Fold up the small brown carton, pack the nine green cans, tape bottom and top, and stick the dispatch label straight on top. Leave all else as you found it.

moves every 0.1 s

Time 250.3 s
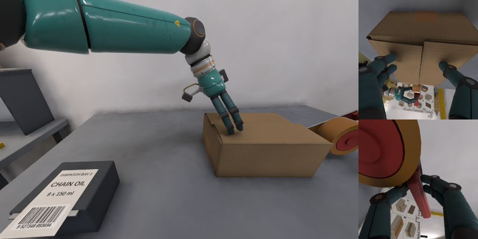C526 R635536330515495599467406500016t500479645i512511645m488515646e636484223 L533539331550586493502507600084t500550646i512449646m488449646e448487285 E500526

R494493501500501502500 L499509501t500505500
R494486501499502502500 L499510501
R494481501t500525488i500491496
R495479502 Lt500506499
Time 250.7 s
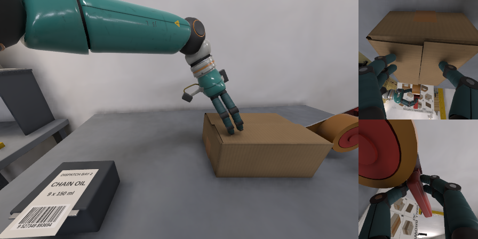C526 R634531330517496598467406502017t500479645i512510645m488516646e636480222 L533539331550586493502507600084t500550646i512449647m488449646e448487285 E500526

R496485502i500492497m500482493
Lt500507499
hold
Lt500507500
R497497501500500502500 Lt500507500
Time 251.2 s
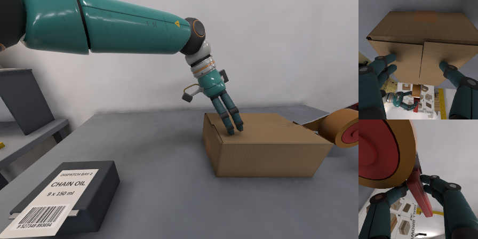C526 R634528330517496598467406502017t500479645i512510645m488516646e637477222 L533539331550586493502507600084t500551645i512450647m488449646e448487285 E500526

R497489502500500499500
R497481502500501496500 Lt500508500
R497477502500501495500
R496476501500501494500
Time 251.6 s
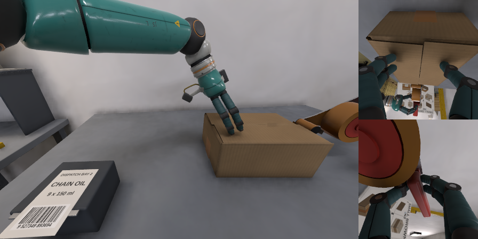C526 R634523330518495598461408502017t500479645i512511645m488515646e637473221 L533539331550586493502507600086t500552645i512450647m488449646e448487285 E500526

R492473502500501488500e500481499
R487470502499500481500 Li500501501
R483467502499500478500
R480467501500500477500 Lt500506500
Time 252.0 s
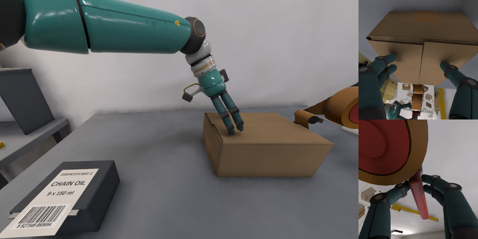C526 R628508330517491598438422504016t500480645i512512646m488515646e637465220 L533539331550586493502506600087t500553645i512449647m488449646e448487286 E500526

R474471501500499478500
R469474502500499479500 Lt500505500
R466475502500499479500
R465477502500500478500
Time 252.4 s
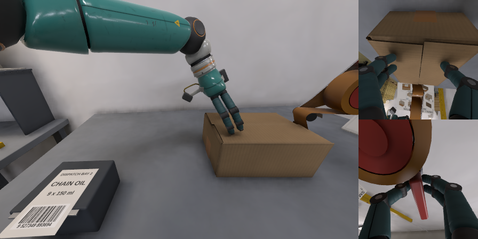C526 R615496331512486598416446503016t500481644i512513646m488516646e637461220 L533539331550586493502506600087t500553646i512449647m488449646e448487286 E500526

R463480502500500478500i500488495m500481492
R462485502500499477500 Lt500504500i500501501
R461490502500499476500
R460494502500500476500e497509517
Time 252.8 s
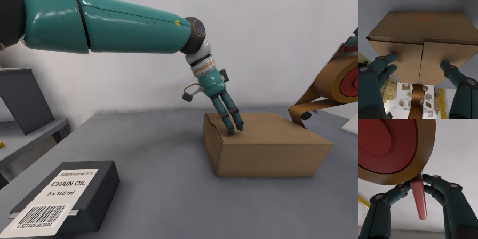C526 R598489331507483598402478503016t500481644i512514646m488516646e636463223 L533539331550586493502506600087t500553646i512449647m488449646e448487286 E500526

R459496502500500476500
R462496502500499477500 Li500501500
R477499501500499485500
R493499501t500521491i500486495 Lt500504499
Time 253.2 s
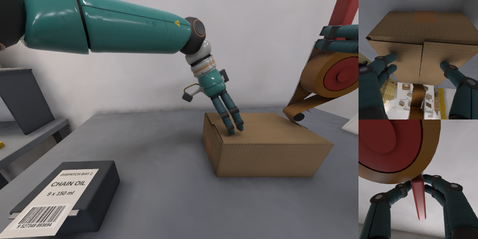C526 R583488331502482598400508503016t500482644i512515646m488516647e635468230 L533539331550586494502506600087t500553646i512449647m488449646e448487286 E500526

hold
R501500501500500499500 Li500501501
Ri500485494m500480491 Lt500503500
hold
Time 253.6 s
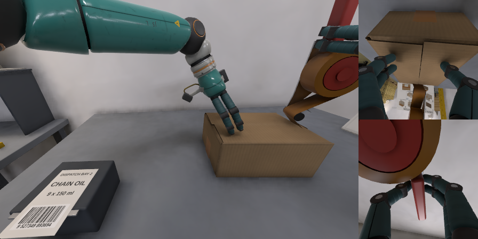C526 R583488331501482598401510503016t500482644i512515647m488516647e635468230 L533539331550586493502506600087t500553645i512449646m488449646e448487286 E500526

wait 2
R500500502
hold
R500500502 Lt500503501
hold
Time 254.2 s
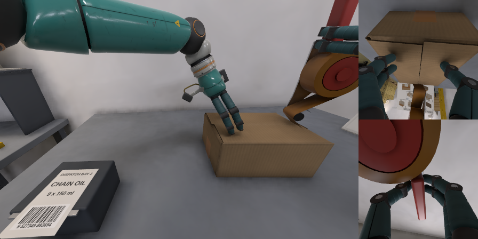C526 R583488331501482598401510503016t500482644i512515647m488516647e635468231 L533539331550586493502506600087t500553645i512449647m488449646e448487286 E500526

Lt500502501
hold
R504502501498498500500 L499510500
R509504500497493501500 L499512500t500503500
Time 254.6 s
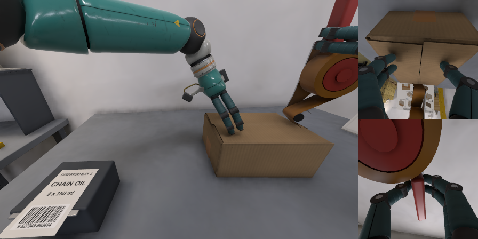C526 R584489331499483599400509500016t500482644i512515647m488516647e635467230 L533539331550586494502506600086t500552646i512448647m488449646e448487286 E500526

R511506499497492501500 L499513500
R508508500497494500500 Li500502501
R503509501498496499500 L499514500
R499509502499498498500
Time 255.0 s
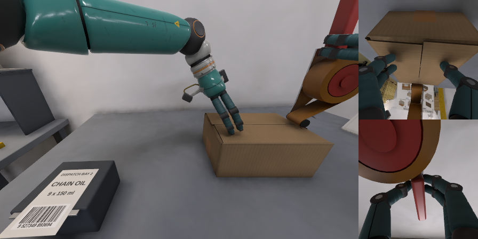C526 R586492331490486599401509491016t500482644i512515647m488516646e636464225 L533539332551586494502506600086t500552646i512449647m488449646e448487286 E500526

R499507502500500497500 Lt500503499
hold
R500500501 Lt500502500i500502501
R500500501 Lt500502500
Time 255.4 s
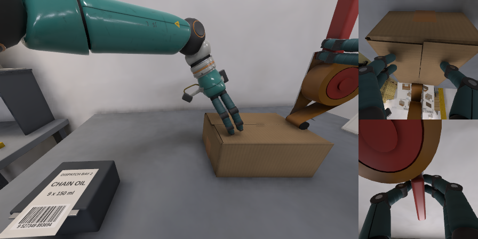C526 R586494331490486599401511492016t500482644i512515647m488516646e636465226 L533539331551586493502506600087t500552645i512449646m488449646e448487286 E500526

L499513500i500503501
R500502501
R499505501499500499500t500520492i500484493m500479490
R499507501 Lt500501501
hold
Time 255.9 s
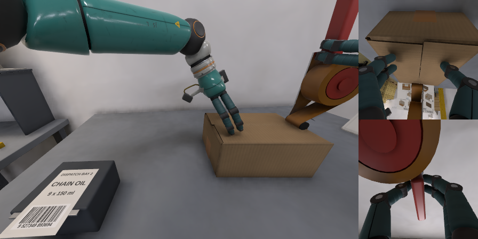C526 R585494331490486599401512492016t500482644i512514646m488515646e636466226 L533539331551586493502506600087t500553645i512449646m488449646e449487286 E500526

hold
R491506501498501499500
R480506500498502499500
R473506500
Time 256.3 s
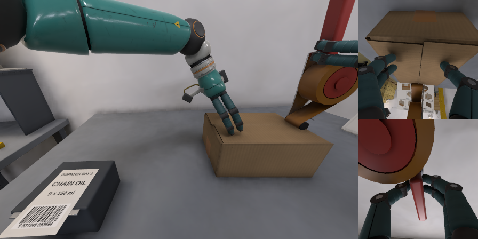C526 R581494331492487599401513493016t500481645i512513646m488515646e635468229 L533539332551586494502506600087t500553645i512449646m488449646e448487286 E500526

R472506501t500522490i500487495m500481491 L499511501
R475505501499500501500e494513518 L499502501t500500501
R478505500i500489496e494511516 L499489501
R482504500e494510512 L499467501
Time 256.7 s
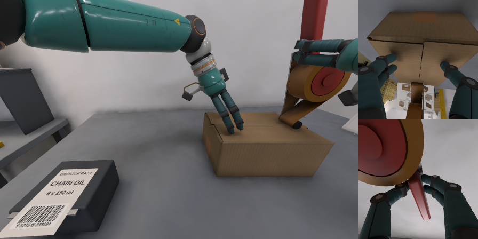C526 R571494331492486599401513494016t500480645i512512645m488516646e633473236 L533538331550587493502507600086t500553646i512450647m488449646e448486286 E500526

R485504499e495508509 L500445501500500499500t500499500i500499500
R487505499 L496439500500500498500i500498499
R488506499 L491440500499500498500
R487506500498500500500 L490437501499500497500t500500499
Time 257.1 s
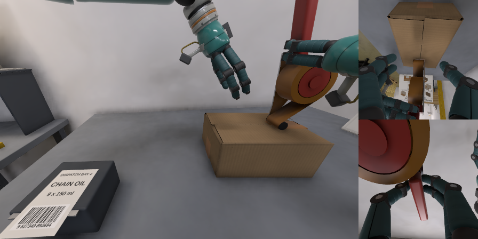C526 R565494330493486599401513494016t500480645i512513646m488515646e631476240 L531515331551586494502506600085t500552646i512450647m488449646e444473288 E500526

R487506500 L490437501499500497500
R488506500499500500500 L490437501499500497500
R488505499 L490437501499500497500
R487506499499499500500 L490438501500500498500
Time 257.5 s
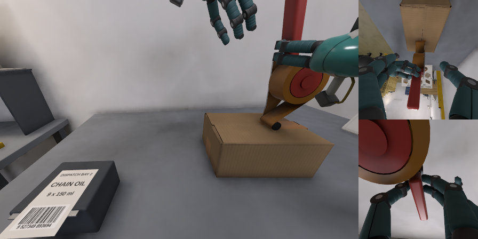C526 R560494330493486599401514495016t500480645i512513646m488515646e629480243 L527487331555583493502507600086t500552645i512449646m488449646e442459287 E500526

R485506500 L491443501500500498500
R477506500498500498500 L495466501
R469506500498500497500e482517524 L498491501
R464507500499500497500e478518528
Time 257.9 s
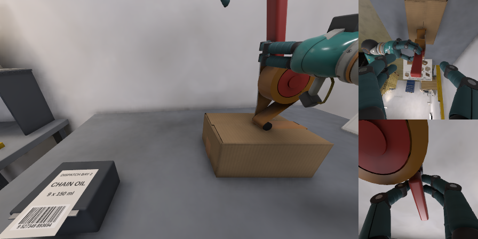C526 R550494330492487599402517494016t500480645i512513646m488515646e624484250 L524467331557582493502507600086t500552645i512449646m488449646e444450286 E500526

R463507500499500497500e475518527
R464506499499500497500e473517525
R464506499499499497500e472517524
R464507500498499496500e471516523
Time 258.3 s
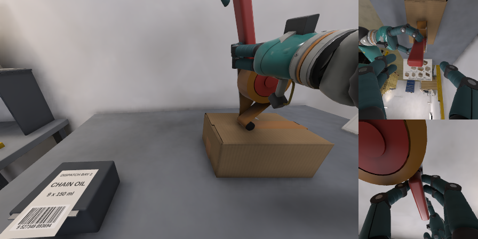C526 R535495330491487599403523494016t500480645i512512646m488516646e613491261 L524467331557582493502507600086t500552645i512449646m488449646e444450286 E500526

R464507500498500496500e469514522
R464507499499500496500e467513520 L500499501
R463508499499499495500e467512519
R464509500499499495500e466511517
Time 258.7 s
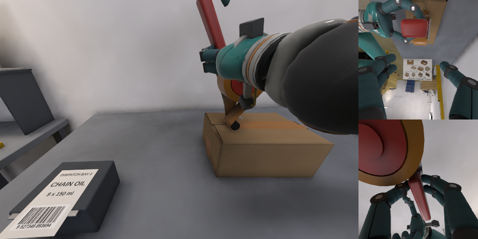C526 R521496330491488599405529494016t500480645i512512646m488516646e599496271 L524467332557582493502506600086t500552645i512449646m488449646e444449286 E500526

R464508500499500495500e465509515
R465507499499500494500e466506514
R466507499499499492500e468504513
R470508500499499487500e472499512
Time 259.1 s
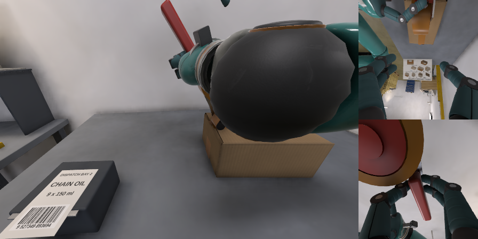C526 R504499330489490599409542494016t500480645i512512646m488516646e585498277 L524467332557582493502507600086t500552645i512449646m488449646e444449286 E500526

R474507500499500482500e475492511
R476506500499500479500e477488510
R476507499499499478500e477488509
R473510500500499478500t500520491i500480491m500482492e473491509
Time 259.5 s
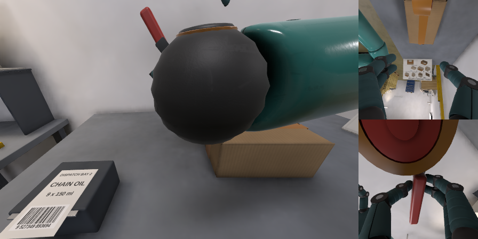C526 R493502330487495599426567493016t500483644i512518648m488515645e574494282 L524467332557582493502507600086t500552645i512449646m488449646e444449285 E500526

R470515500500500477500e467494507
R468519500500500477500e464496505
R468520500500500477500e464496503 L501503500
R472529500499500476500e467500501 L506517498504499501500
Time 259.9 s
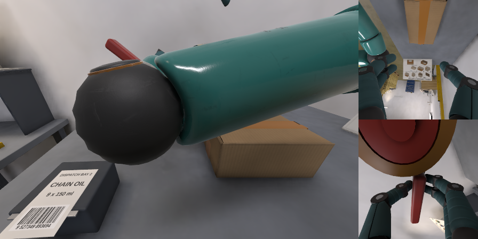C526 R479510330486499599452588494016t500483644i512517647m488514645e559492284 L524467332557582493502507600086t500552645i512449646m488449646e444450285 E500526

R477536500499499476500e470504498 L512531496509499502500
R480541499499499476500e472508496 L515541495512500503500
R482541499500500478500e472509494 L517545494513500503500
R487531499500500483500 L517552493513499503500
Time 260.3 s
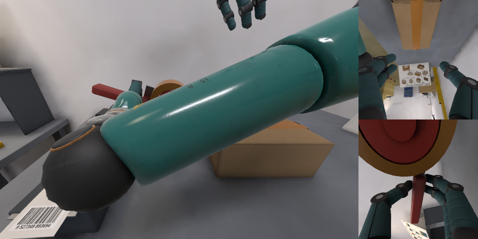C526 R470527330487505599485599493016t500483644i512518647m488514645e546496282 L530484330553584508501490599086t500552645i512449646m488449646e439458287 E500526

R493518499499500489500t500519492i500478491m500482493 L516556493513499503500
R497508500 L515561494512500503500
L515564495511500503500
R500500500500499499500 L514565494510500502500
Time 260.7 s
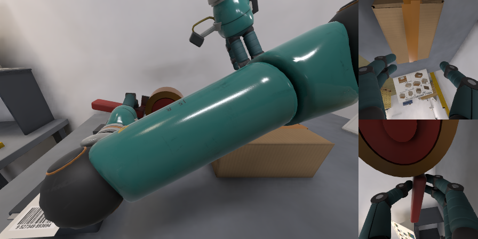C526 R468532330487507599494599492016t500483644i512518647m488514646e543497281 L537510328549584524501472596086t500552645i512449646m488449646e439469288 E500526

R500500499500499498500 L513559494510500502500
L508537496
L503512499502500500500
R500499500
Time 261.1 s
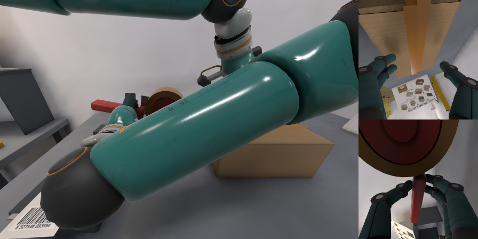C526 R468532330487507599495600492016t500483644i512518647m488514646e543497281 L541526327548582532502463593086t500552645i512449646m488449646e441477287 E500526

hold
hold
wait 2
R500499499t500518493i500477490
hold
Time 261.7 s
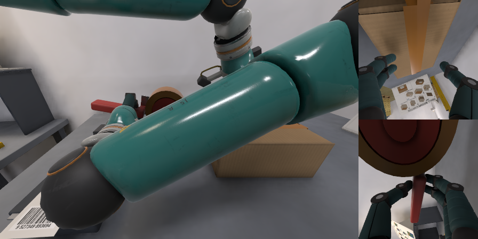C526 R468532330487507599494600492016t500482644i512517647m488514646e543497281 L541526327548582532502463593086t500552645i512449646m488449646e441477287 E500526

hold
hold
R501507502500503491500 L500508500
R501514505499505484500 L500516499
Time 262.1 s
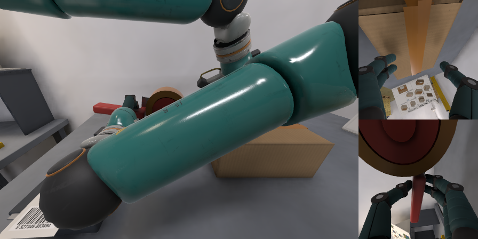C526 R468534331490508599502600492016t500482645i512517647m488514646e542497281 L541529327548582532502463593086t500552645i512449646m488449646e441478287 E500526

R500514505499504484500 L500520499
R501510504500503488500 L500517500
R505506501500502492500 L500514500
R507503499499501494500 L500511499
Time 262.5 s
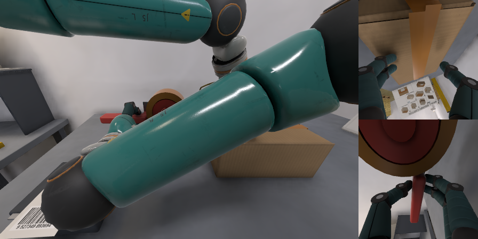C526 R470538332495510599517598491016t500482645i512517647m488514646e538498280 L541534327548582531502463593085t500552645i512451646m488449646e441482287 E500526

R510501500499500494500 L500511500
R512501501500500494500 L499512502i500497501
R509501502500500496500 Li500495502
Li500494502
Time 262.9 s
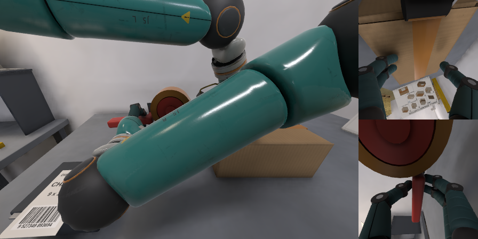C526 R473539332496511599523597490016t500482645i512516647m488514646e541497281 L541535326549582530502465594084t500552645i512454645m488449646e441482287 E500526

L499510503i500492502
Li500491502
Li500490502
Li500489502
R500498501 Li500488502
R500497502 Li500488502
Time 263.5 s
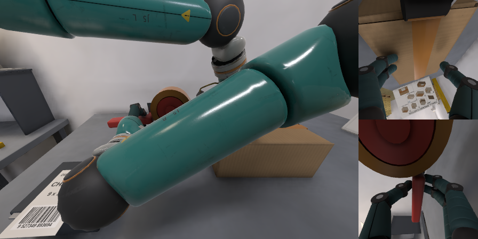C526 R473539332496511599523597490016t500482645i512516647m488514646e541497281 L541534326549582530502465594084t500552645i512453646m488449646e442482287 E500526

Li500487502
Li500486501
hold
Li500485500
R502501501 Li500484500
R503504501501500499500
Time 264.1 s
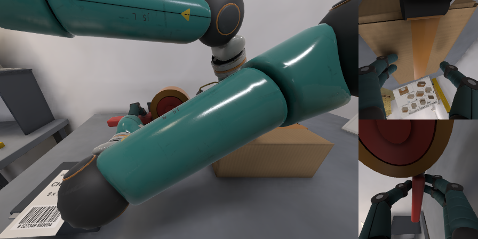C526 R473539332496511599523597490016t500482645i512516647m488514646e541497281 L541534327549582530502465594084t500552645i512452647m488449646e442482287 E500526

R504507501502499498500 Li500483500
R503508500
R503507501502499499500 Li500482499
R504507501
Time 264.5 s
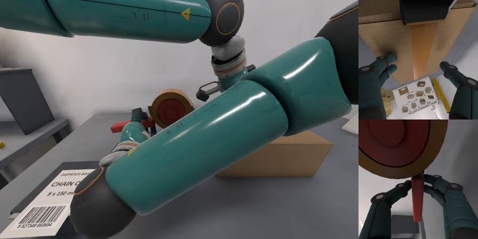C526 R475542332495508600525597493016t500481645i512515647m488514646e541499281 L541534327549582530502465594085t500552645i512452647m488449646e441482287 E500526

R504506501501500499500 Li500482498
Li500481498
hold
R500500500500500501500 Li500481498
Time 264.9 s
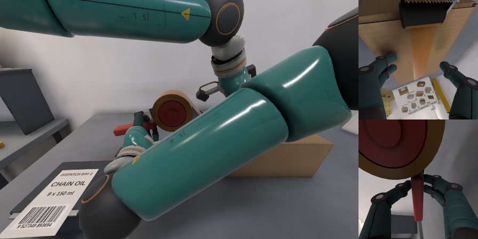C526 R475544332495507600526596494016t500481645i512515646m488514646e541500280 L541534327549582530502465594085t500552645i512451647m488449646e441482287 E500526

Li500481498
Li500480498
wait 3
R501500501500500501500 Li500479497
hold
hold
R502503501500500502500
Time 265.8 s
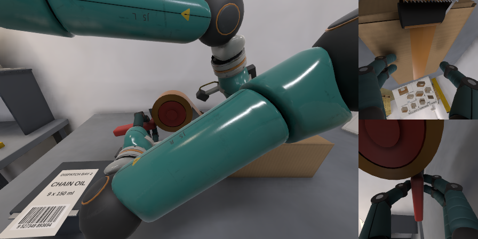C526 R475544332495507600525597495016t500481645i512514646m488514646e541500280 L541534327549582530502465594086t500552645i512450646m488449646e441482287 E500526

R504506501500499504500 L500513499i500479497
R505507501500499505500
R504507500500499505500t500521491i500482491m500483493
R503505500
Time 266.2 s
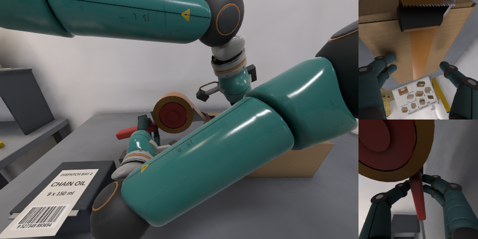C526 R477546332493506600521598495016t500480645i512513646m488514646e543502280 L541534327549582530501465593086t500552645i512450646m488449646e441482287 E500526

hold
Ri500484492 Li500478497
hold
R501500501500500503500
R501500501501499508500
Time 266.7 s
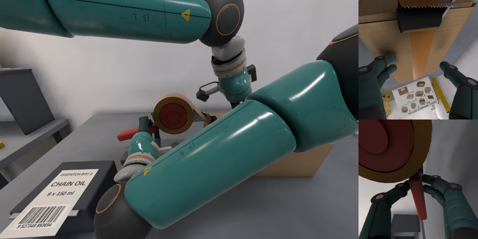C526 R477547332493506600519598495016t500480646i512513645m488515646e543502279 L541534327549582530501464593086t500552645i512450646m488449646e442482287 E500526

R502501500502498513500 Li500478498
R502502500502498511500
Rt500522490i500486494m500481492
hold
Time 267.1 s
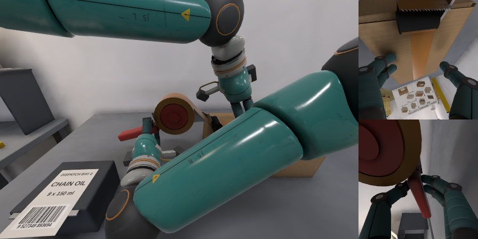C526 R478548332490503599508600498016t500480646i512511645m488516646e545504279 L541534327549582530502464593086t500552645i512450646m488449646e441482287 E500526

Li500477497
R500500501500500503500
R500500501501498509500
R500501501501497514500
R501501500501498511500i500488495m500479491
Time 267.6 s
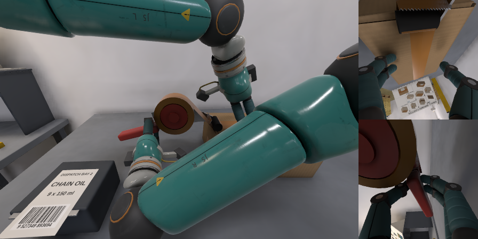C526 R477548332487501599502600499017t500480646i512511645m488517646e547505279 L541534327549582530502464593086t500552645i512450647m488449646e442482287 E500526

R501501501500499506500 Li500476497
Ri500490496
hold
R500499501
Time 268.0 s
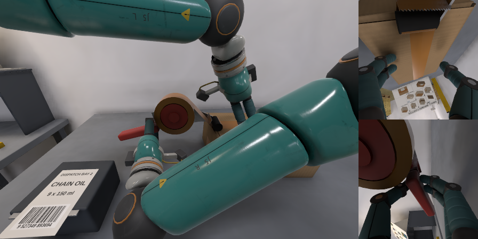C526 R477548332486500599497600500017t500479646i512510644m488517646e547506278 L541534327549582530502464593086t500552645i512449647m488449646e442482287 E500526

R498490501500499500500
R495481501500498499500e499484507
R491475501500498504500
R489473501500499509500
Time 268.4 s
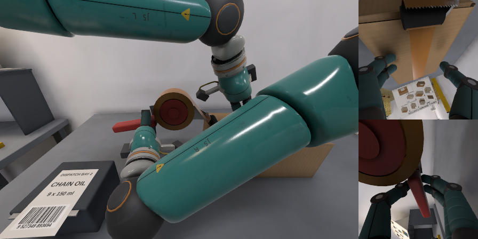C526 R476542332484500599499600500017t500480645i512512645m488516646e547501281 L541534327549582530502464593086t500552645i512449647m488449646e441482287 E500526

R488473501500500514500
R487475501500500517500
R488487501500500512500t500520491i500484493
R490501501501500505500i500479491
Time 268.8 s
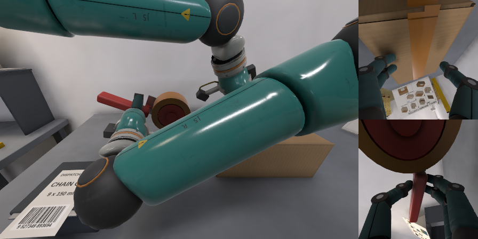C526 R469532332484497599477597499016t500483644i512519647m488514646e545500281 L541534327549582530502464593086t500552645i512449647m488449646e441482287 E500526

R492512501501500499500t500518492i500476490m500482492
R494519500500500496500 Li500476496
R496513500500500496500
hold
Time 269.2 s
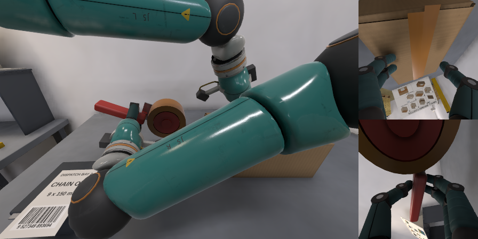C526 R467537332485497599478598500016t500483644i512518647m488514646e541504278 L541534327549582530502464593086t500552645i512449647m488449646e442482287 E500526

R501500501
hold
hold
Li500477496
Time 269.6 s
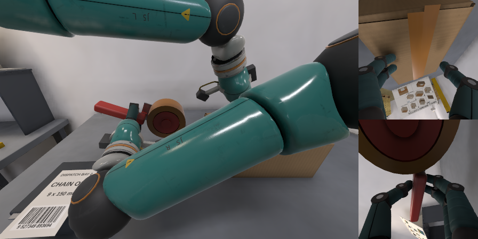C526 R467537332484497599479598500016t500483644i512518647m488514646e541504278 L541534327549582531502464593086t500552645i512449647m488449646e442482287 E500526

R499494501498500500500 L500505498
R496482501496502503500 L500488498
R493472502494503505500 L500472499502500501500
R492469501493503506500e496482506 L500460500i500502500
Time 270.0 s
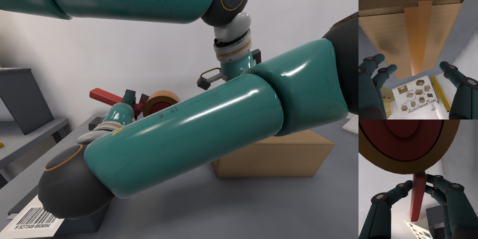C526 R465530332487502599473596495016t500483644i512518647m488514646e541500280 L540527327548582531502464593096t500552645i512429644m488449646e441478287 E500526

R495470500494503506500 L500458500i500517503
R501470500496502506500 L500456500i500519503
R506468501498501507500 L501452500i500514501
R508466500499500509500 L501451501
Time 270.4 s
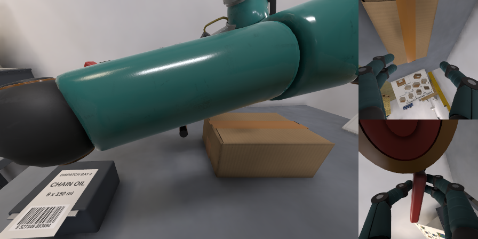C526 R465516333489507599462592490016t500483644i512518647m488514646e543494282 L540507327548582532502463593088t500552645i512446646m488449646e441467288 E500526

R509466500500500509500 L500451501i500503500
R509466500500500509500 L500450500
R511470500500500507500 L495455502496500499500
R516478500500500504500 L485463506488500497500
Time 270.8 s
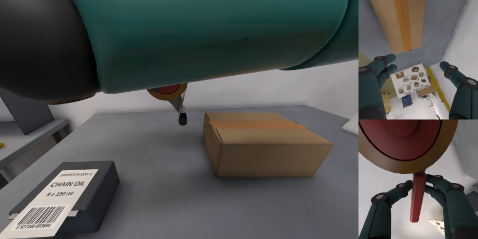C526 R470500333488505599449585489016t500483644i512518647m488514646e550489285 L539484327549583528502467594086t500552645i512449646m488449646e443455287 E500526

R520485500500501502500 L477470509482500496500
R521488501500501501500 L474472510480500495500
R521488501500500501500e521491502 L474472509480501495500
R521487500e522490501 L474472509480501495500
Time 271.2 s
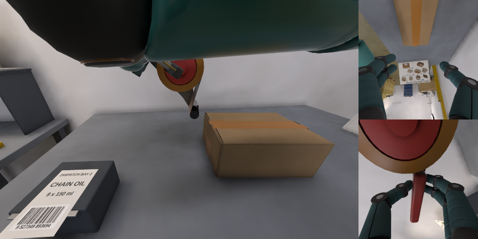C526 R480494333488505599446584490016t500483644i512518647m488514646e559486286 L528470331555584502501496600086t500552645i512449646m488449646e442452286 E500526

R516490499501500500500e516493501 L481479506484501496500
R508496500e507497500 L491491503492500498500
Re501499500
hold
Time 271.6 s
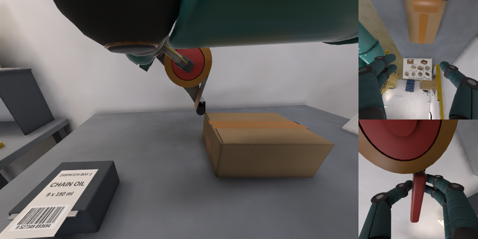C526 R483492333488504599446583490016t500483644i512518647m488514646e563484286 L524466332557582493502507600086t500552645i512449646m488449646e444449285 E500526

hold
Rt500517493i500477489
hold
R500501499 L501502500
